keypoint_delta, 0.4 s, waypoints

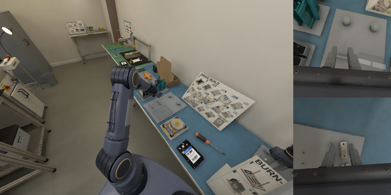R 702 671 106, -18 97 -18, -73 0 69, 30. L 116 610 632, 49 77 42, 65 0 -76, 24. Camera 736, 0 71 70, 100 0 0

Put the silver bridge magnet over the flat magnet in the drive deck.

R492537498500501499500501500 L500500500
